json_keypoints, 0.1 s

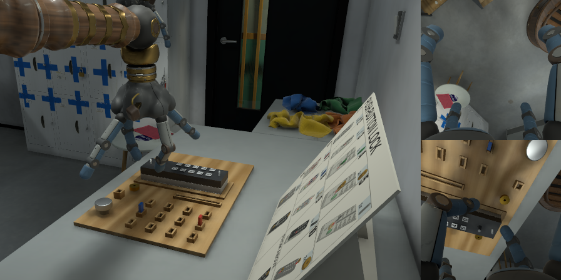R 659 -44 84, 2 4 -100, -76 65 1, 60, tips 0 -40 179, 145 0 158, 0 40 179, -146 0 158. L 489 543 284, 0 0 -100, 0 -100 0, 195, tips 0 110 179, 110 0 179, 0 -110 179, -110 0 179. Camera 839 -767 402, -5 94 -34, 100 7 3
{"right": {"points": [656.3, -49.2, 203.8, 689.3, -70.3, 83.5, 628.6, -17.6, 84.4], "thumb": [0.0, -39.9, 178.7], "index": [145.3, -0.1, 157.8], "middle": [-0.2, 40.0, 179.4], "ring": [-145.9, -0.1, 157.8]}, "left": {"points": [489.6, 543.1, 403.8, 489.3, 435.4, 283.8, 489.3, 650.8, 283.8], "thumb": [0.0, 109.8, 178.8], "index": [109.9, 0.0, 178.8], "middle": [0.0, -109.9, 178.8], "ring": [-109.9, 0.0, 178.8]}}

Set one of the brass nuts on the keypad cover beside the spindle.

{"right": {"points": [630.9, -60.3, 183.8, 668.5, -75.5, 63.9, 599.8, -34.1, 64.0], "index": [145.1, -0.1, 158.2], "middle": [-0.3, 39.5, 179.4], "ring": [-145.2, -0.1, 158.1]}, "left": {"points": [489.5, 542.9, 403.8, 489.3, 435.3, 283.7, 489.4, 650.7, 283.9]}}
